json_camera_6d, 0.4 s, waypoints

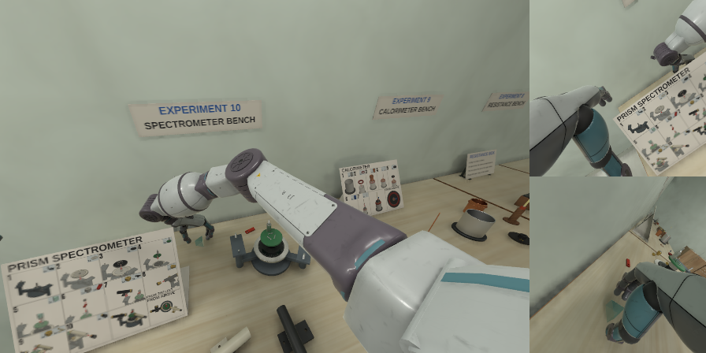R -312 285 828, 1 88 47, 93 -18 31, 62, tips 21 17 153, 34 99 155, 9 99 154. L -643 207 354, 0 87 49, 25 47 -85, 119, tips 22 38 135, 30 -153 136, 5 -155 138. Base. Head -35 29. Camera 1558, 0 -88 -48
{"right": {"position": [-0.312, 0.285, 0.828], "rotation": [-0.361, -0.433, 0.826, 0.933, -0.179, 0.313], "gripper": 0.062, "thumb": [0.021, 0.017, 0.153], "index": [0.034, 0.099, 0.155], "middle": [0.009, 0.099, 0.154]}, "left": {"position": [-0.643, 0.207, 0.354], "rotation": [0.968, -0.118, 0.221, 0.250, 0.473, -0.845], "gripper": 0.119, "thumb": [0.022, 0.038, 0.135], "index": [0.030, -0.153, 0.136], "middle": [0.005, -0.155, 0.138]}, "base": [0.000, 0.000, 0.000], "head": [-0.604, 0.503]}

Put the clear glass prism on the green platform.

{"right": {"position": [-0.311, 0.301, 0.836], "rotation": [-0.360, -0.438, 0.824, 0.933, -0.178, 0.314], "gripper": 0.062, "thumb": [0.021, 0.017, 0.153], "index": [0.034, 0.098, 0.155], "middle": [0.009, 0.099, 0.154]}, "left": {"position": [-0.642, 0.206, 0.353], "rotation": [0.968, -0.118, 0.221, 0.250, 0.473, -0.845], "gripper": 0.119, "thumb": [0.022, 0.038, 0.135], "index": [0.030, -0.153, 0.136], "middle": [0.005, -0.155, 0.138]}, "base": [0.000, 0.000, -0.001], "head": [-0.603, 0.503]}
